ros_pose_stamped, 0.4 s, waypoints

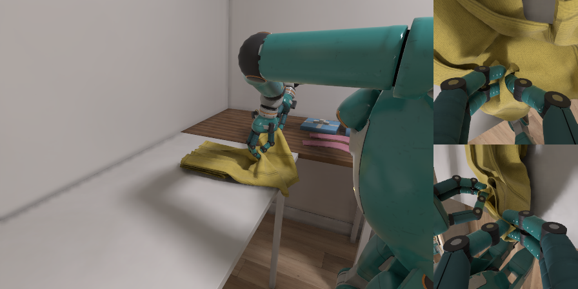R 415 -251 915, 5 70 -72, 5 -72 -69, 0, tips 0 -3 142, 12 4 145, -12 7 146. L 432 -120 859, 17 -5 -98, -64 -76 -7, 0, tips 0 5 142, 12 -8 145, -12 -8 145. Base. Camera 158 694 1229, 44 -82 -37, -88 -48 -1
right_pose: {position: {x: 0.4147, y: -0.2506, z: 0.9146}, orientation: {x: -0.926, y: -0.015, z: -0.033, w: 0.375}}
right_gripper: {position: 0.0000}
right_thumb: {thumb_x: 0.0000, thumb_y: -0.0034, thumb_z: 0.1422}
right_index: {index_x: 0.0115, index_y: 0.0043, index_z: 0.1447}
right_middle: {middle_x: -0.0115, middle_y: 0.0068, middle_z: 0.1457}
left_pose: {position: {x: 0.4318, y: -0.1201, z: 0.8592}, orientation: {x: -0.935, y: 0.344, z: -0.091, w: 0.004}}
left_gripper: {position: 0.0000}
left_thumb: {thumb_x: 0.0000, thumb_y: 0.0051, thumb_z: 0.1418}
left_index: {index_x: 0.0115, index_y: -0.0077, index_z: 0.1445}
left_middle: {middle_x: -0.0115, middle_y: -0.0076, middle_z: 0.1448}
base: {forward: 0.0000, left: 0.0000, turn_left: 0.000}

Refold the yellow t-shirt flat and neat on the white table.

right_pose: {position: {x: 0.4147, y: -0.2505, z: 0.9146}, orientation: {x: -0.926, y: -0.015, z: -0.033, w: 0.375}}
right_thumb: {thumb_x: 0.0000, thumb_y: 0.0114, thumb_z: 0.1337}
right_index: {index_x: 0.0115, index_y: -0.0081, index_z: 0.1386}
right_middle: {middle_x: -0.0115, middle_y: -0.0078, middle_z: 0.1382}
left_pose: {position: {x: 0.4222, y: -0.0866, z: 0.8882}, orientation: {x: -0.951, y: 0.293, z: -0.086, w: -0.046}}
left_thumb: {thumb_x: 0.0000, thumb_y: -0.0088, thumb_z: 0.1338}
left_index: {index_x: 0.0115, index_y: 0.0047, index_z: 0.1388}
left_middle: {middle_x: -0.0115, middle_y: 0.0046, middle_z: 0.1390}
base: {forward: 0.0001, left: 0.0000, turn_left: 0.000}
